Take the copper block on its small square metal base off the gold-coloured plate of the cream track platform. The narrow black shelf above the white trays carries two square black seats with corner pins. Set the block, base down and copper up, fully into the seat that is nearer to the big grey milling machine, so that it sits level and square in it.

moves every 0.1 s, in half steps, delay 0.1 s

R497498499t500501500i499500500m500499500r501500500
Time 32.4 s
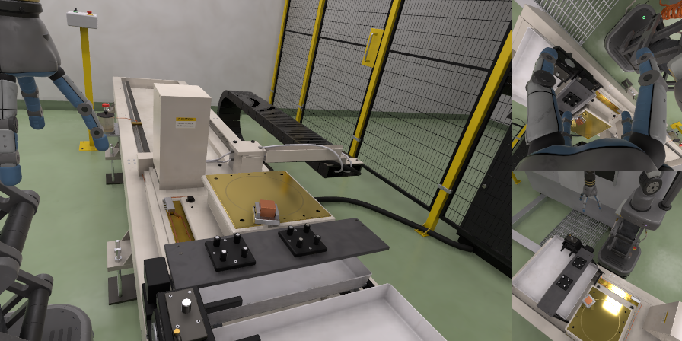C525 R442539333499600500462499592126t500427623i572500623m500572623r428500623e393443362

R508500516501502497500t500512500i488500500m500488500r512500500
R524502542504504495500
R536504565506506491500t500510499i490500499m500490499r510500499
R548506581507506488500t500507499i490500499m500490499r510500499
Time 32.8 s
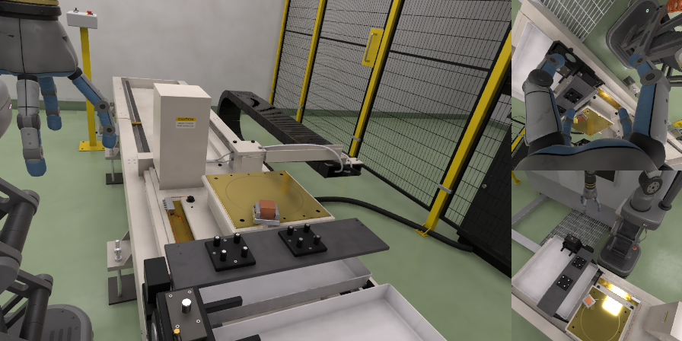C525 R446540339502600502464499593110t500438624i561500624m500561624r439500624e394443363

R552506588508506487500t500506500i489500500m500489500r511500500
R553506590511508488500t500505500i488500500m500488500r512500500
R556506590511508488500t500506500i488500500m500488500r512500500
R556506590510508486500t500507500i495500500m500495500r505500500
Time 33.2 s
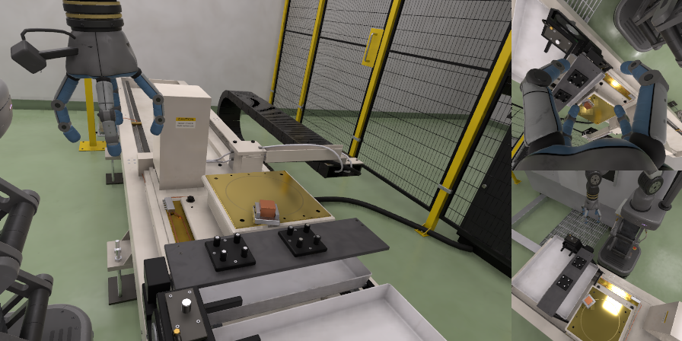C525 R458542359511599507469496595090t500446623i549500623m500549623r451500623e398444368

R554506591510508486500t500508500i495500500m500495500r505500500
R553506590510508486500t500508500
R555506588508508487500t500501500i492500499m500492499r508500499
R556506590508508487500t500510499i480500496m500480496r520500496
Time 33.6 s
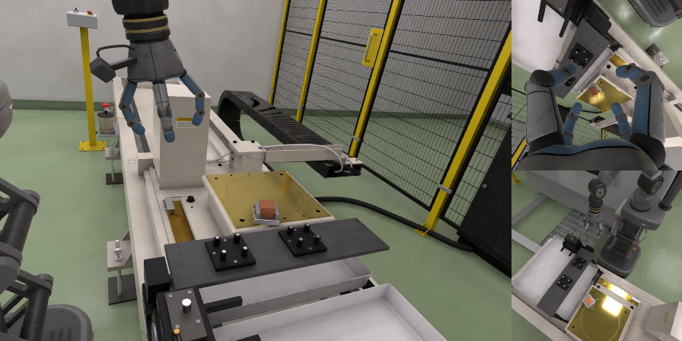C525 R471544379521597512474493596074t500455623i543500623m500543623r457500623e403447374

R554506591510508486500t500505499i494500499m500494499r506500499
R554506591510508486500t500501500i506500501m500506501r494500501
R556506590510508486500
R556506590510508486500i508500501m500508501r492500501
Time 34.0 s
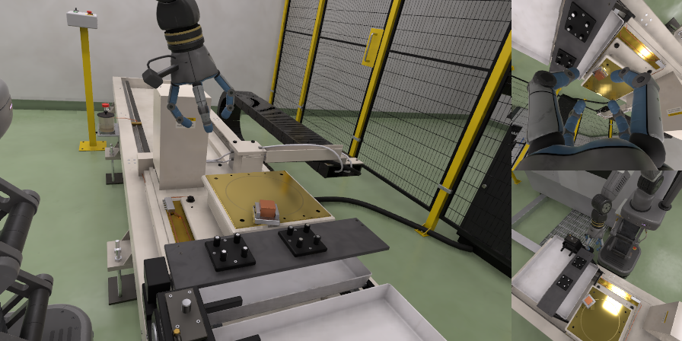C525 R484546399530594516480490597065t500459623i537500623m500537623r463500623e410451381

R555506588510508486500
R555506588508508487500
R554506591508508487500
R555506588510508486500
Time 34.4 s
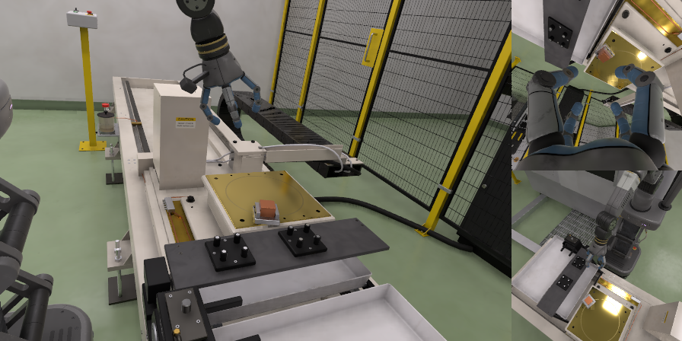C525 R497547419540590519485486598071t500457623i542500623m500542623r458500623e417459390

R549504576509506489500
R535502556506506491500
R521500534504504492500
R510500515
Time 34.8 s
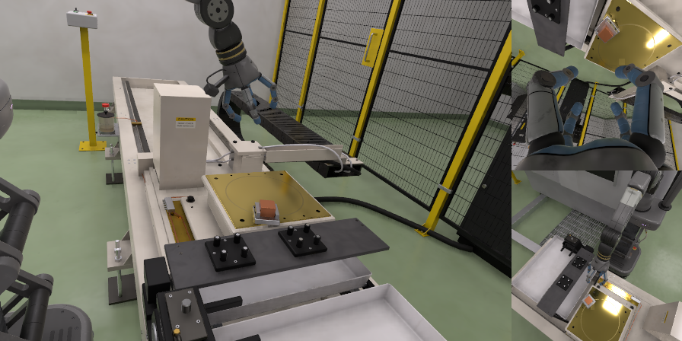C525 R506549435547586521488482598071t500457623i542500623m500542623r458500623e422469398

R503498505
hold
hold
hold
hold
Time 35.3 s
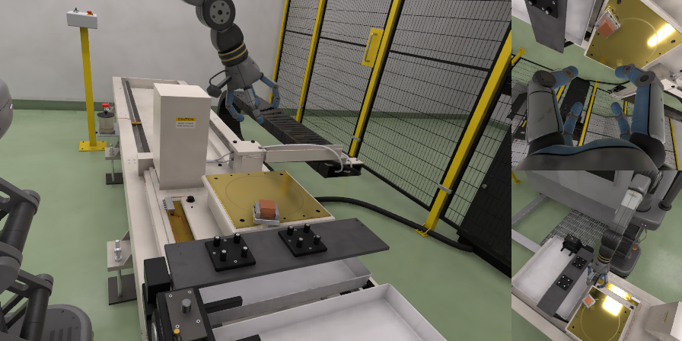C525 R508549436548585522488481598071t500457623i542500623m500542623r458500623e423470399

hold
R497496495
hold
R498496497
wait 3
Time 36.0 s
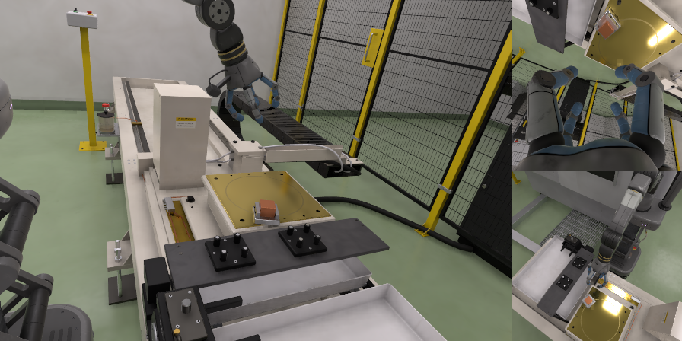C525 R507549436548585522488481598071t500457623i542500623m500542623r458500623e423470399

R499504498e503508501
R499512498e503518501
R499522498e500530500
R499532498e500540500
R499540498e500544500
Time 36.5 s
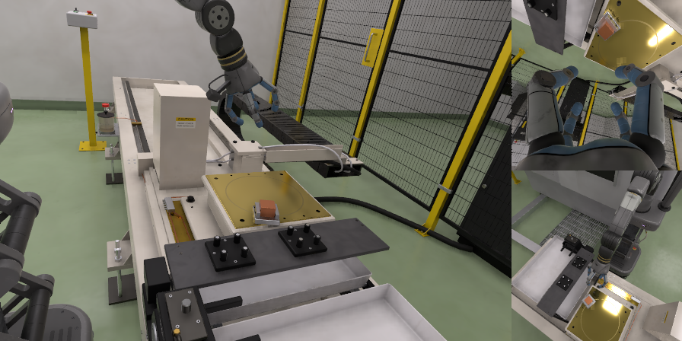C525 R507552436548585522488481598071t500457623i542500623m500542623r458500623e423473399

R498546497e503546501
R498548497e503546501
R499542498e503544501
R499534498e501540502
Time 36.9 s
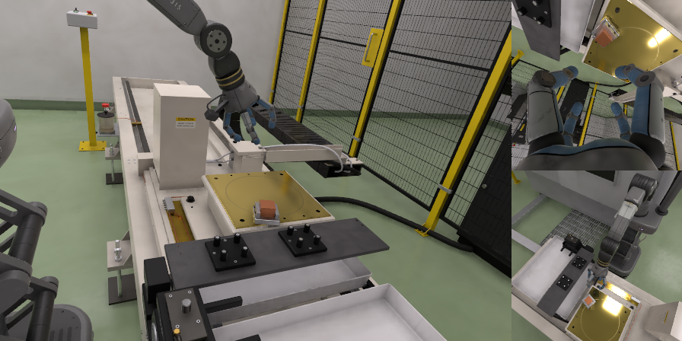C525 R507561436548585522488481598071t500457623i542500623m500542623r458500623e423483399

R499532498e500540500
R499536498e500542500
R499536498e500542500
R499536498e501542502
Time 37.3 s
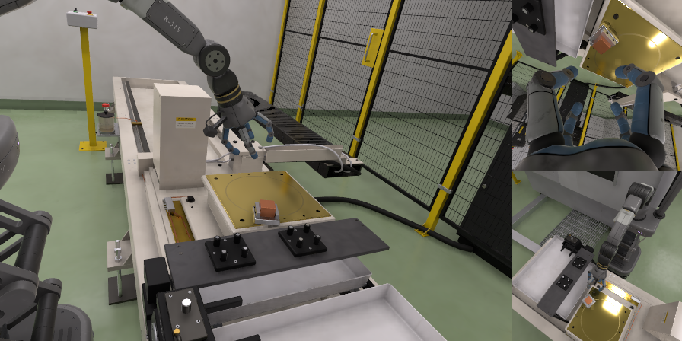C525 R507570436548585522488481598071t500457623i542500623m500542623r458500623e423492399

R497536499e500542500
R497542499e501546502
R499542498e503546501
R499536498e502542499
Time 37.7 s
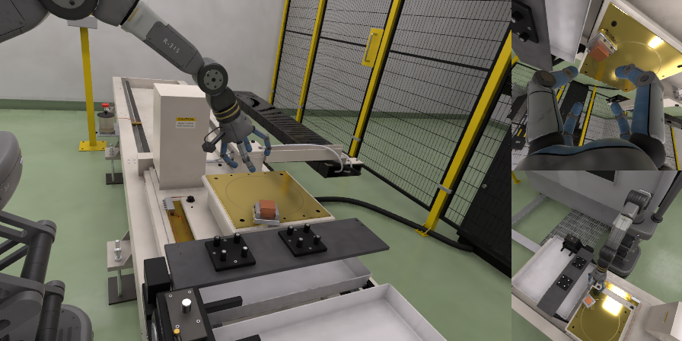C525 R507581436548585522488481598071t500457623i542500623m500542623r458500623e423501399

R499534498e500542500
R499540498e500544500
R499540498e503544501
R499538498e501542502
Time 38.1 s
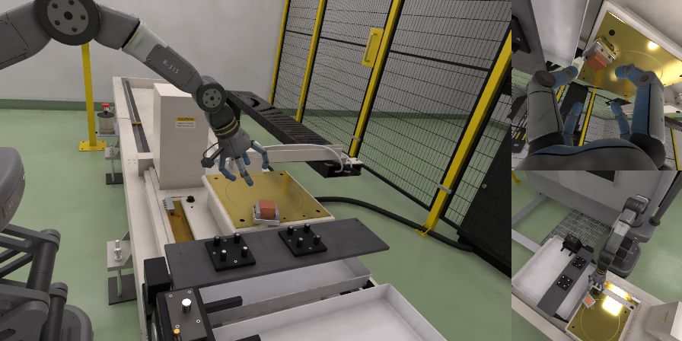C525 R507590436548585522488481598071t500457623i542500623m500542623r458500623e423510399

R499538498e500542500
R499536498e500542500
R499532498e500540500
R499526498e497536499
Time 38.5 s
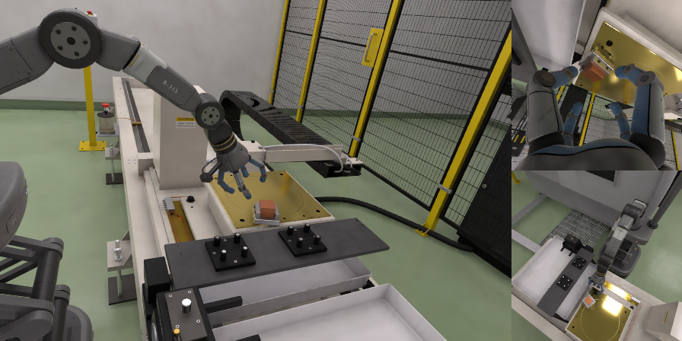C525 R507599436548585522488481598071t500457623i542500623m500542623r458500623e423519399

R499518498e497528499
hold
hold
hold
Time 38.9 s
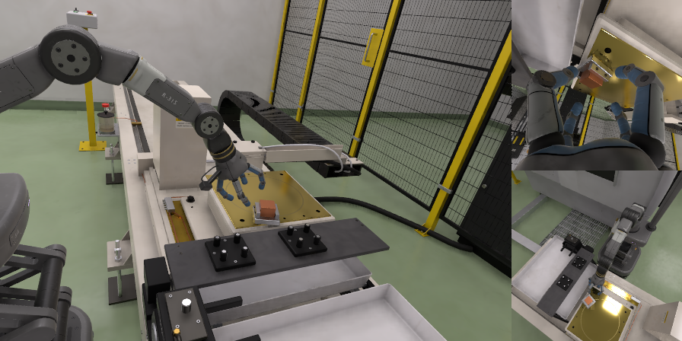C525 R507603436548585522488481598071t500457623i542500623m500542623r458500623e423525399

hold
hold
R518500509t500502500i498500500m500498500r502500500
R541500521t500504500i495500500m500495500r505500500
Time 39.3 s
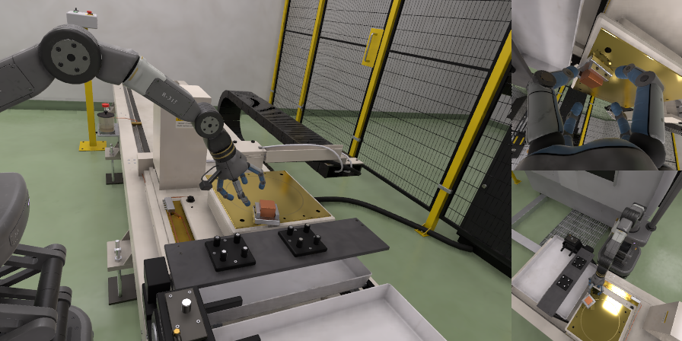C525 R508603436548585522488481598071t500457623i542500623m500542623r458500623e423525399

R551504526502502499500t500501500i499500500m500499500r501500500
R553506525t500505499i493500499m500493499r507500499
R542514520t500499500i501500500m500501500r499500500
R524536510t500499500
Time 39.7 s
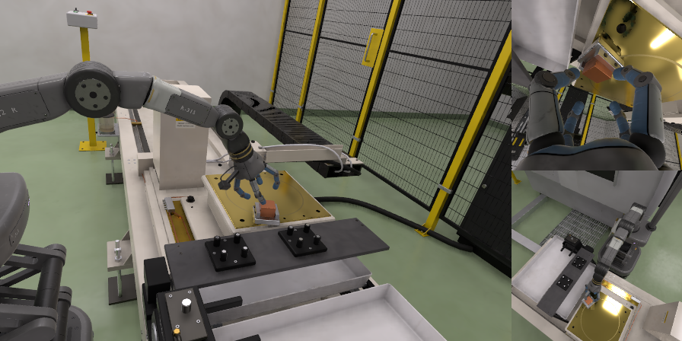C525 R519605442548585522489481598063t500461623i538500623m500538623r462500623e429540402

R509550503
R502544499
R499532498
R499520498
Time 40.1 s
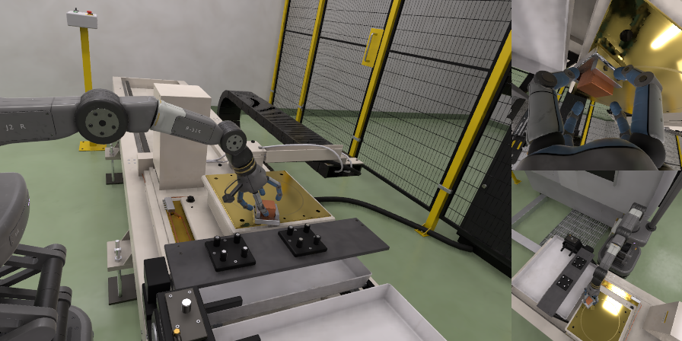C525 R521615443548585522489481598067t500460623i540500623m500540623r460500623e432553403

R499510498
R497504499
hold
hold
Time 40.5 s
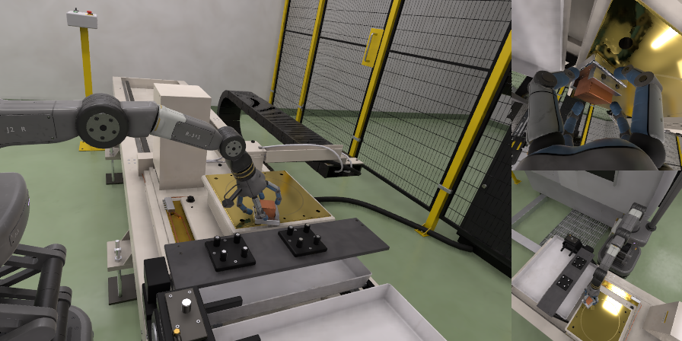C525 R521618443549584522489481597067t500460623i540500623m500540623r460500623e432555403

R498498497
hold
hold
Rt500509500i491500500m500491500r509500500
Rt500512500i488500500m500488500r512500500
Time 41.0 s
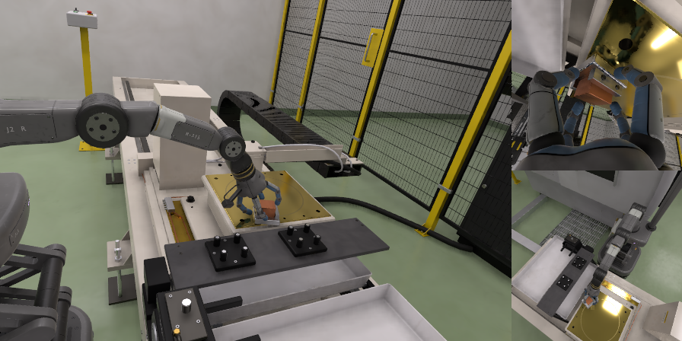C525 R521618443549584522489481597067t500460623i540500623m500540623r460500623e432555403

Rt500512500i488500500m500488500r512500500
Rt500512500i501500500m500488500r505500500
Rt500511500m500488500r499500499
Rt500501500i494500499m500497499r505500499
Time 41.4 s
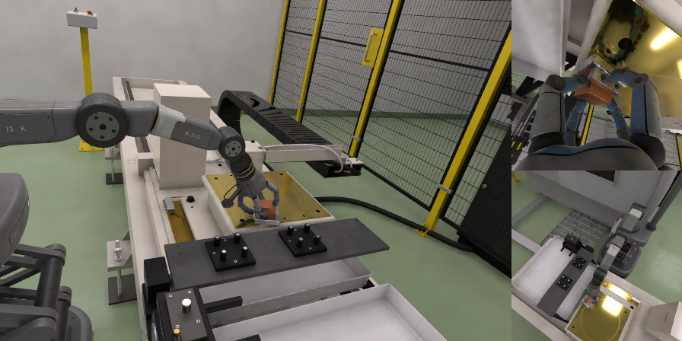C525 R521617443549584522489481597042t500474623i535500624m500529624r467500624e432554403

Rt500503497i484500496m500490495r513500496
Rt500504496i484500496m500488494r515500496
Rt500506497m500487495r516500495
Ri484500496m500486495r518500495
Rt500507498i483500495m500485494r519500494
Rt500507497i481500494m500484493r520500493
Rt500508497i480500494m500482493r522500492
Rt500509496i479500493m499481492r523500491
R496498498500498500500t500510496i478500493m499480492r525500491
R487498499500494500500i476500492m499479491r526500490
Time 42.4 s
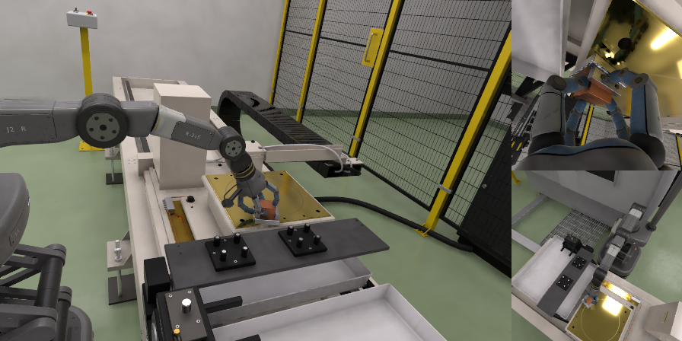C525 R521618443548585522489481598038t500476622i534500623m500527623r467500624e432555403

R471498503502484499500t500511495i475500491m499478490r527500489
R457498505502476499500t500512495i475500491m499477490r529500488
R451498506500474500500t500513494i474500490m499476489r530500487
R456498506500476500500t500514494i473500490m499475488r531500486
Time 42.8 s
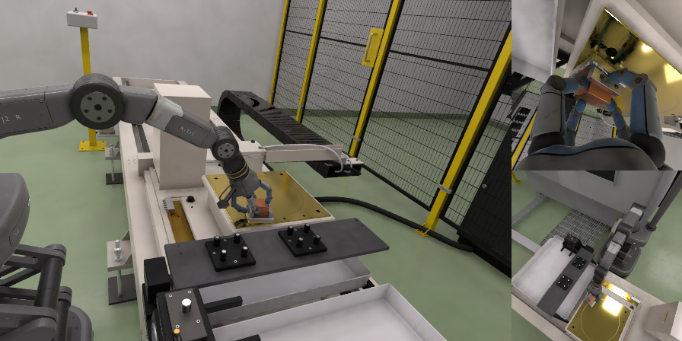C525 R515617443545585528476481595037t500476622i533500623m500527623r467500624e431545402

R466498504502482499500t500515493i471500488m499474487r532500485
R477498501502490499500t500516492i470500487m500473486
R487498499t500517492i469500486m500472485r534500484
R493498500502498499500t500518491i468500485m500471484r535500483
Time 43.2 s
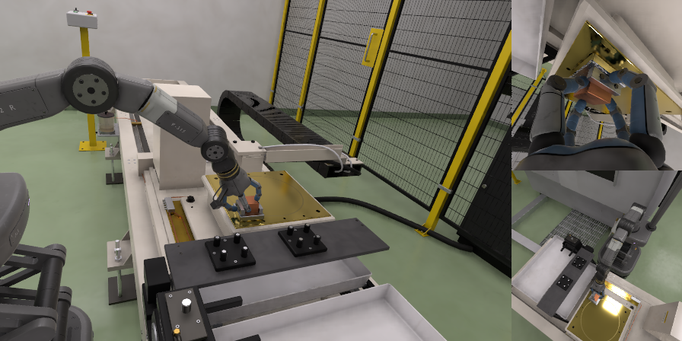C525 R509617444541585533465481592037t500476622i533500623m500526623r467500624e429538402

Rt500519490i466500484m500470483r536500482
Rm500469482r537500481
Rt500520489i464500482m500468481r538500480
hold
Rt500513494i477500491m500479490r525500490
Rt500502499i496500499m500496499r505500499
Rt500498500i502500500m500502500r498500500
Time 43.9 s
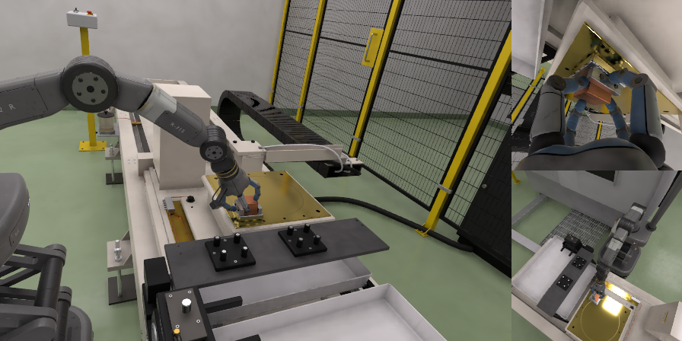C525 R508617444541585533465481592037t500476622i532500623m500527623r467500624e428537401

Rt500496500i504500500m500504500r496500500
Rt500490501i509500501m500509500r492500500
Rt500475501i521500501m500522500r479500499
Rt500480501i515500500m500519500r484500499
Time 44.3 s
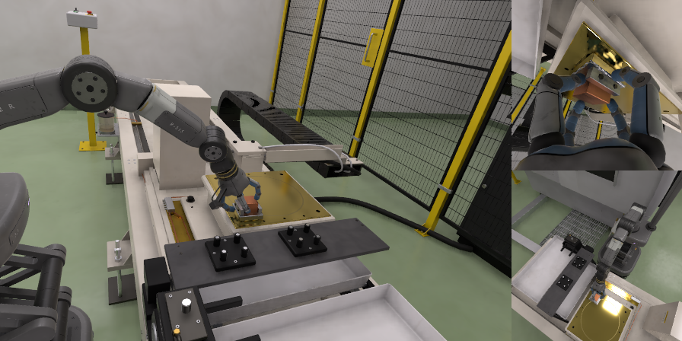C525 R508617445541584534465481592052t500468623i538500623m500533623r461500624e428537401

Ri508500500m500513500r492500499
hold
Rr502500500
R500498500497500499500r501500500
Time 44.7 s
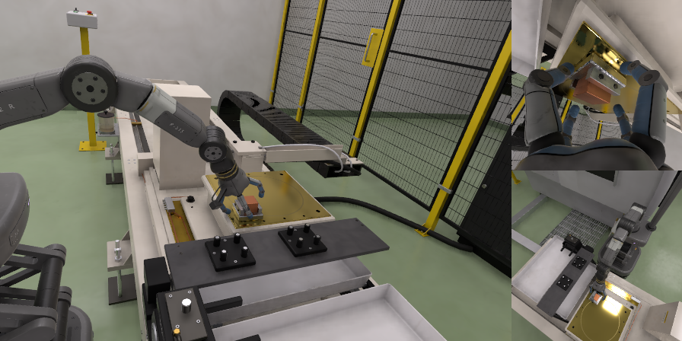C525 R508617445542584534465481592085t500451623i550500623m500549623r450500623e428537401

R501500502491500501500
R505500504485502503500
R508502504477504506500
R508504504475504505500
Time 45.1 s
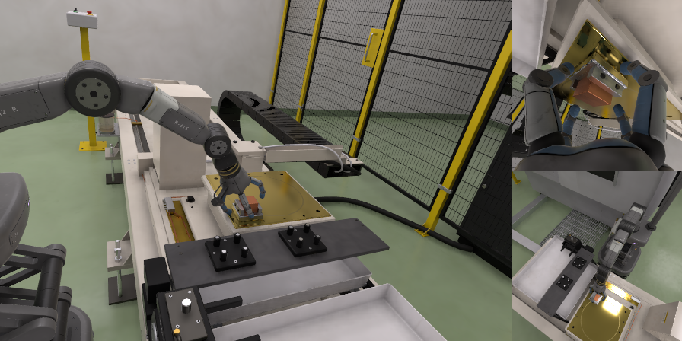C525 R509618445540588526466488593085t500451623i550500623m500549623r450500623e429540403

R506502501481504503500
R502500499488504501500
R501498497494502499500
R499498498497500499500
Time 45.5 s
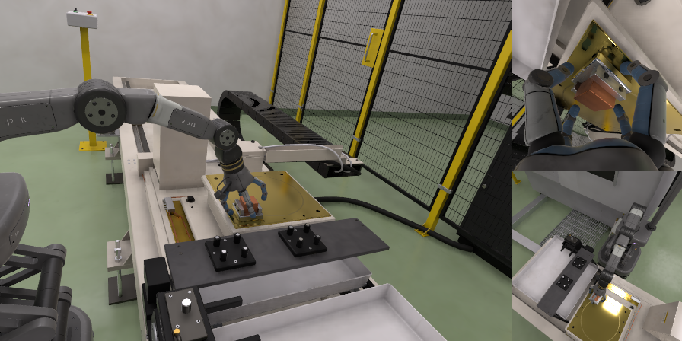C525 R510619445539591513468499595085t500451623i550500623m500549623r450500623e429549407

hold
hold
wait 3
R498498501i500500499
hold
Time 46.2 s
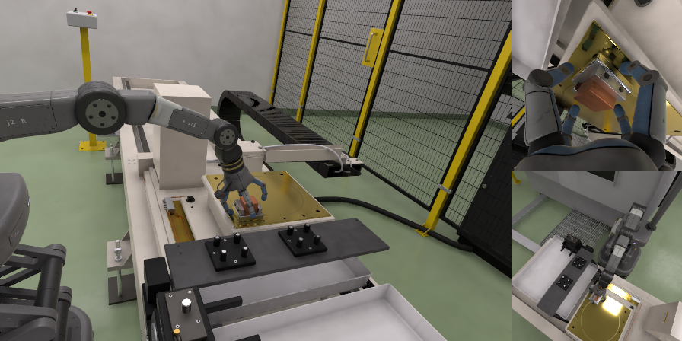C525 R510619445539591513468500595085t500451623i550500623m500549623r450500623e429550408

hold
hold
R500498500
Rt500505500i494500501m500496500r505500500
R498498501
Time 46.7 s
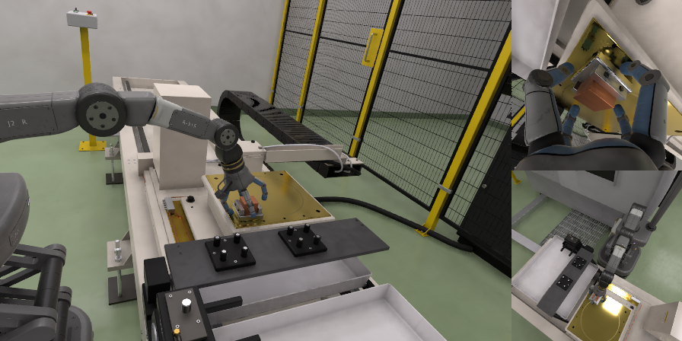C525 R511619446539591513468500595085t500451623i549500623m500549623r450500623e429551408

Rm500496500r505500500
Rt500505500i495500500m500495500r505500500
Rt500505500i500500499m500495500r505500500
Rt500505500i501500500m500495500r505500500
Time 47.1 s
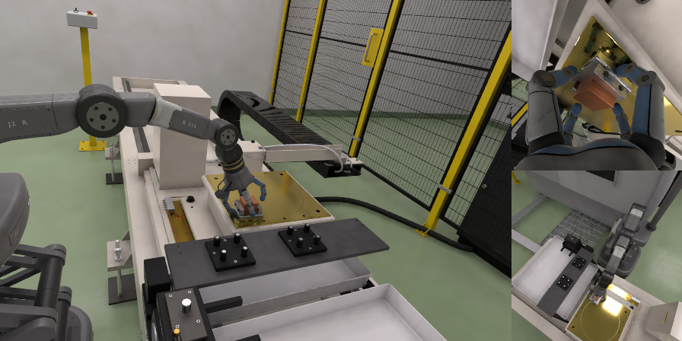C525 R511619446539591513468500595073t500458623i545500623m500544623r457500623e429551408

Rt500505500m500495500r505500500
Rt500505500m500495500r505500500
Rt500505500m500495500r505500500
Rt500505500m500494500r505500500
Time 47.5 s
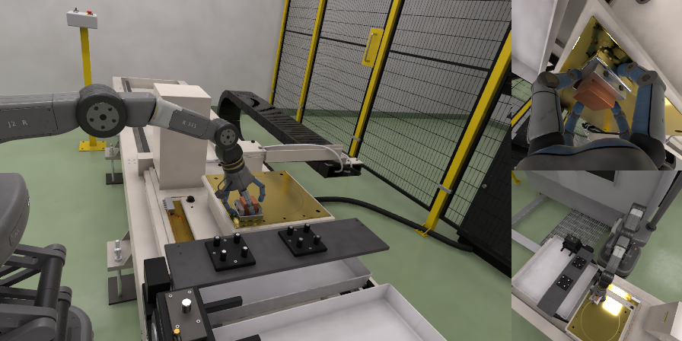C525 R511619446539591513468500595063t500463623i546500623m500539624r461500623e429551408

Rt500505500m500494500r505500500
Rt500505500m500494500r505500500
Rt500505500m500494500r505500500
Rt500505500m500494500r505500500
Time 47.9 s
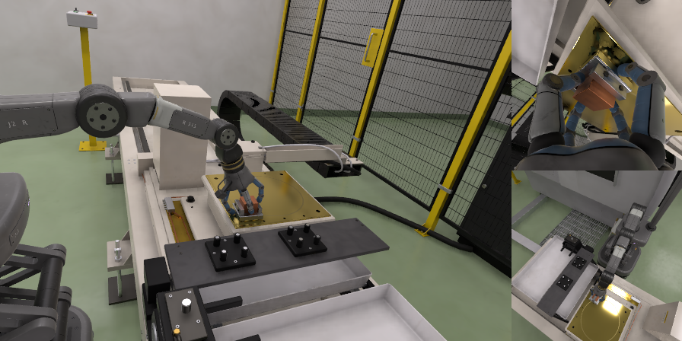C525 R511619446539591513468500595049t500470623i546500623m500532624r468500623e429551408

Rt500505500m500494500r505500500
Rt500501500m500494500r505500500
Rt500499500m500494500r500500499
Rt500502499m500498499r502500499
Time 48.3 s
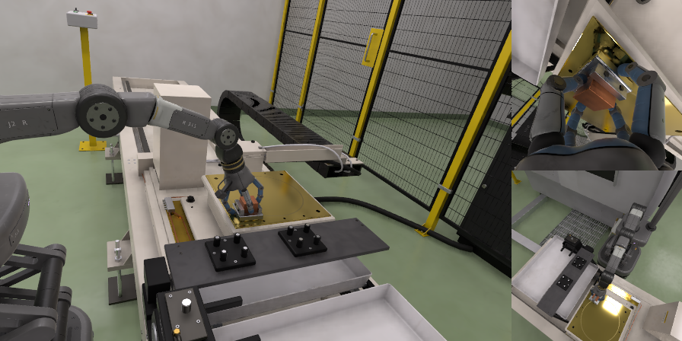C525 R511619446539591513468500595040t500472624i546500623m500526624r471500624e429551408

Rt500512496i485500498m500486494r515500495
Rt500521491i470500493m500474486r528500487
Rt500526486i462500487m500466479r536500480
hold
Rt500525487i464500488
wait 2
R496494498
R496490498
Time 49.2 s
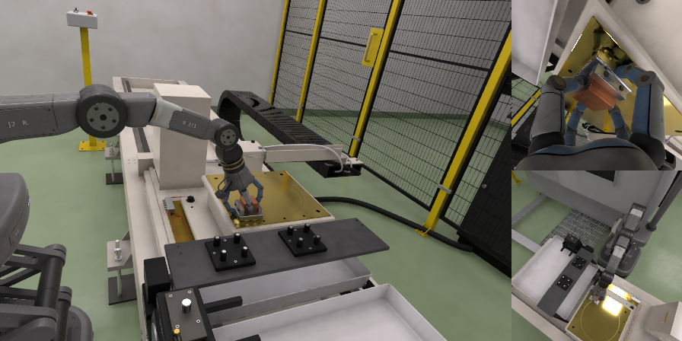C525 R511619446539591513468500595036t500475623i543500623m500524623r472500623e429552408

R494474494
R491452490
R488426482
R480412470i470499490r531499482
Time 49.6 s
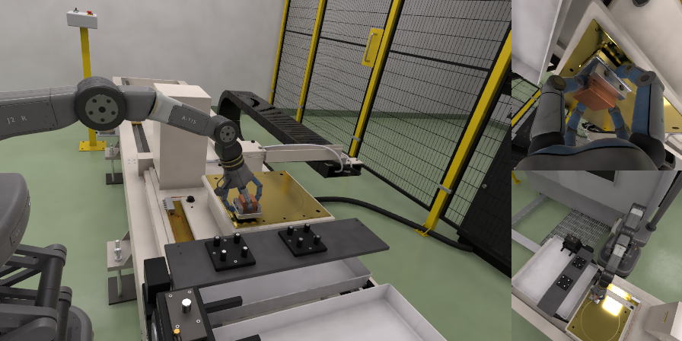C525 R510616445538592512468500595036t500475623i539500622m500524623r475500622e429546407

R479404454502498499500i473499491m499466478r529499484
R479408437
R483418422
R488428411500498500500
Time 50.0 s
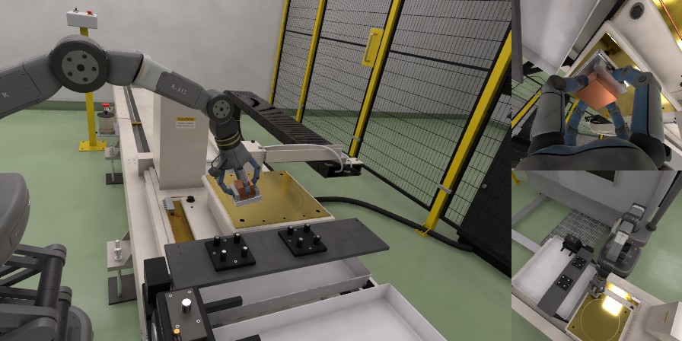C525 R506598436538591514467500595036t500475623i538500622m500524623r476500622e423527401

R497440403
R505454397i472499491m499466478r529499484
R510468394i472499491m499466478r529499484
R516478395499498498500i472499491m498466478r529499484
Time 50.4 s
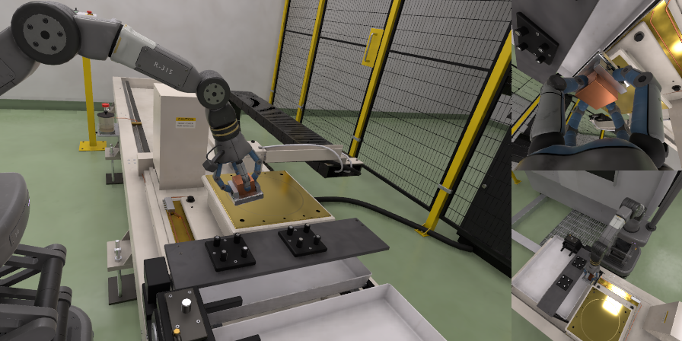C525 R505587416538591514467499594036t500475623i538500622m500524623r476500622e419516390

R519490400i472499491m498466478r529499485
R521498409i472499491m498466478r528499485
R516502431i472499491m498466478r528499485
R510500454500500500500i472499491m498466478r528499485
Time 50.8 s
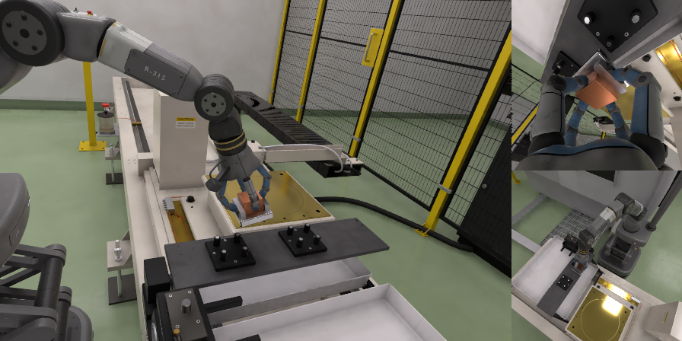C525 R509586394538591514466500594036t500475623i538500622m500524623r476500622e421516380

R504496478i472499491m498466478r528499485
R499494491i472499491m498466478r528499485
R498492497499500498500i472499491m498466478r528499485
Ri472499491m498466478r528499485
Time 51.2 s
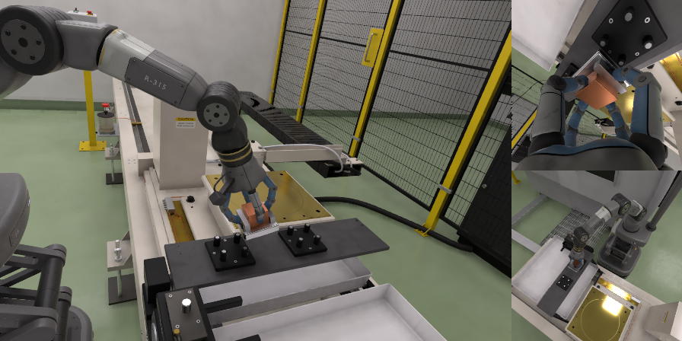C525 R511587388538592514465499594036t500475623i538500622m500524623r476500622e423518378

Ri472499491m497466478r528499485
Ri472499491m497466478r528499485
Ri472499491m497466478r528499485
Rt500525486i472499491m497466477r528499485
R493492500500500500500i472499491m497466477r528499485
R480488506498500504500i472499491m497466477r528499485
R465486512494498509500i472499491m497466477r528499485
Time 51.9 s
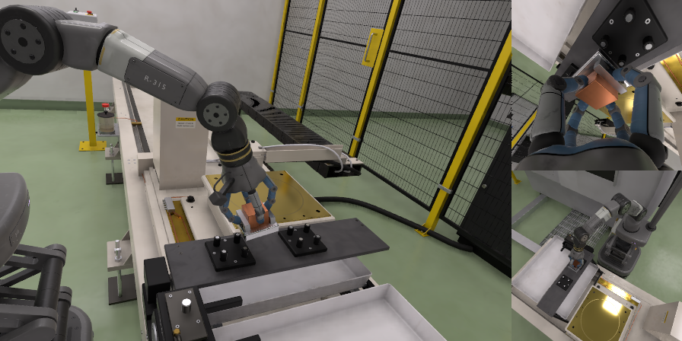C525 R511587388538592514465500594036t500475623i538500622m500524623r476500622e422518378

R449484518492498513500i472499491m497466477r528499485
R440484521491498516500i472499491m497466477r528499485
R438486523492498517500i472499491m497466477r528499485
R441490520492498517500i473499491m497466477r528499485
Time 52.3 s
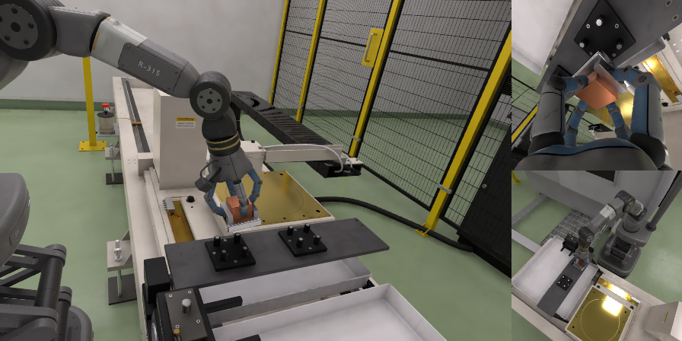C525 R501586391529595509464502593036t500475623i538500622m500524623r476500622e418513380

R452492515493498512500i473499491m496466477r528499485
R466492511496498508500i473499491m496466477r528499485
R482492505i473499491m496466477r528499485
R491492501499500503500i473499491m496466477r528499485
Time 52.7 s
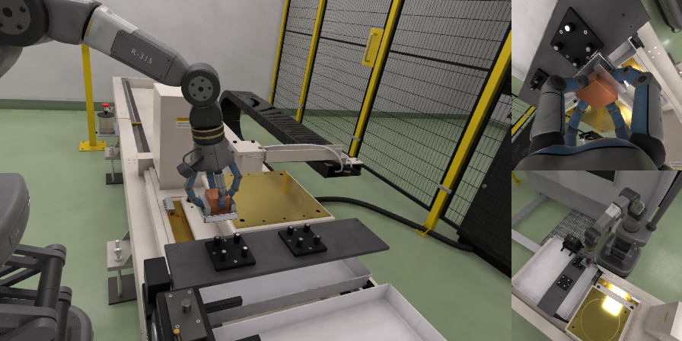C525 R491585395520598505463503593036t500475623i538500622m500524623r476500622e414510383

Ri473499491m496466477r528499485
R497492499i473499491m496466477r528499485
Ri473499491m496466477r528499485
Ri473499491m496466477r529499485
Ri473499491m496466477r529499485
Rt499526486i473499491m496466477r529499485
R498492497t499526486i474499492m496466477r529499485
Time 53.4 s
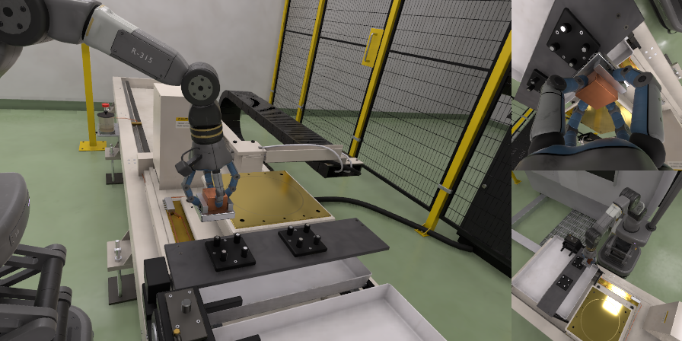C525 R490586395518598505462503593036t500475623i538500622m500524623r476500622e414510383

R507492486t499526486i474499492m496466477r528499485
R520492469498500501500t499526486i474499492m496465477r528499485
R534492453499502503500t499526486i474499492m496465477r528499485
R541496443t499526486i474499492m496465477r528499486
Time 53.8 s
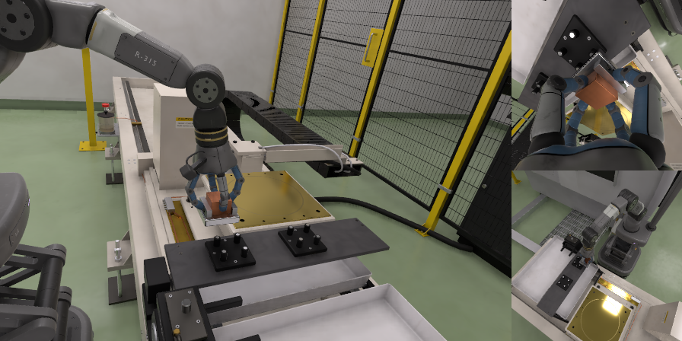C525 R493586392518598504462503593036t500475623i538500622m500524623r476500622e416511382

R537510448501502502500t499526486i474499492m496465477r528499486
R526524463t499526486i474499492m496465477r528499486
R511520481t499526486i474499492m495465477r528499486
R503508493t499526486i474499492m495465477r528499486
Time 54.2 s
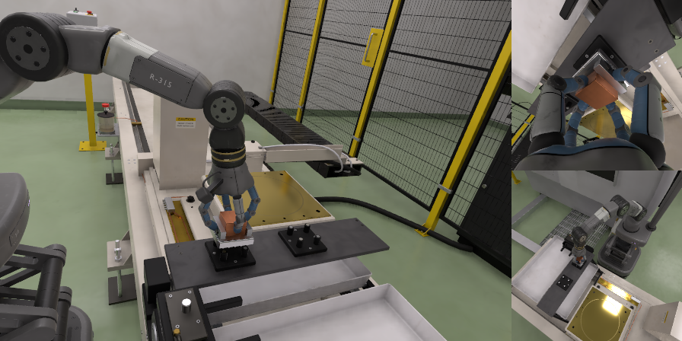C525 R501591381516599505464501593036t500475623i538500622m500524623r476500622e424520377

R497500499t499526486i474499492m495465477r528499486
R496500501i474499492m495465476r528499485
R496498501i475499492m495465476r528499485
R497498499t499526485i475499492m495465476r528499485
